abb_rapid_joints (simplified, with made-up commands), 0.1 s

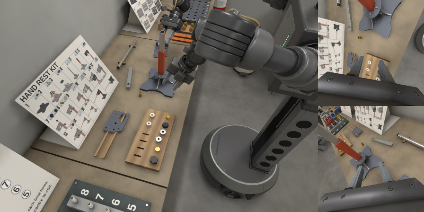R joints 91 30 -94 86 -40 15 -86, 644 -55 169, 20 72 -67, 88 -43 -20, 44. L joints 123 33 -126 129 -61 -15 91, 518 246 166, 44 0 -90, -90 -2 -44, 44. Torso joints 706. Base. Camera 364 856 771, 20 -61 -77, -95 -33 1
T_ROB_R: MoveAbsJ [91.0,30.2,-93.9,85.8,-39.9,14.6,-86.5], v10, fine, tool0;
T_ROB_R: g_MoveTo 43.8;
T_ROB_L: MoveAbsJ [122.8,33.4,-125.7,128.9,-61.0,-15.0,91.2], v10, fine, tool0;
T_ROB_L: g_MoveTo 44.1;
Set_torso [705.5];
Set_base [0.0,0.0,0.0];

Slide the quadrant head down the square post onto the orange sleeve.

T_ROB_R: MoveAbsJ [93.9,29.2,-95.4,84.2,-45.8,13.3,-81.2], v150, fine, tool0;
T_ROB_L: MoveAbsJ [122.0,37.4,-125.4,125.1,-61.7,-7.1,84.7], v200, fine, tool0;
Set_torso [703.3];
